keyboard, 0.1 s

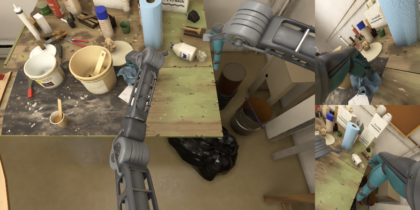R 170 478 438, 0 100 0, 1 0 100, 96, tips 15 -12 123, 21 106 124, 4 106 125, -13 107 122. L -127 715 575, -13 98 12, 69 17 -70, 0, tips 15 -40 125, 25 -50 126, 7 -51 126, -10 -40 64. Base. Camera 1587, -3 89 46, 100 4 0

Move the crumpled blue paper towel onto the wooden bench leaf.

L> d3 r5 s3 ring 0 0 -1
